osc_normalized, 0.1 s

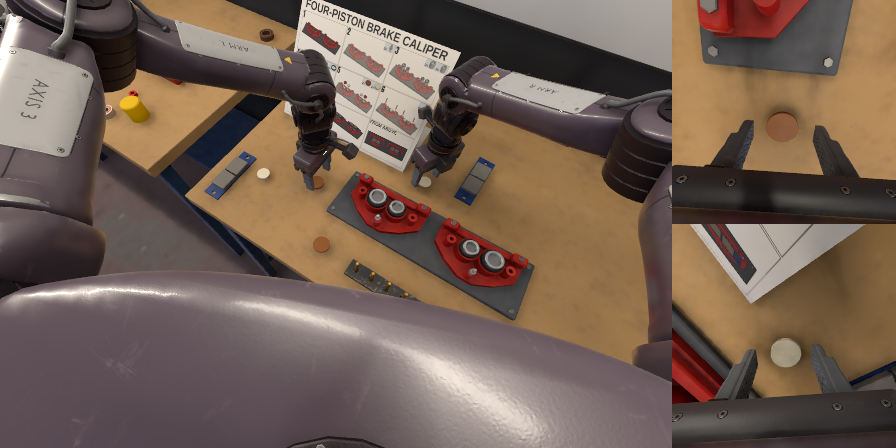R 585 -142 33, 0 0 -100, 61 -79 0, 57. L 524 135 51, 0 0 -100, -93 38 0, 63. Base. Camera 119 12 654, 42 8 -91, 19 -98 0

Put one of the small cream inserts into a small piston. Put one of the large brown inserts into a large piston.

[-0.002, -0.005, -0.018, 0.000, 0.000, 0.000, 0.54, 0.007, 0.014, -0.047, -0.002, 0.004, -0.007, -0.15, 0.000, 0.000, 0.000]
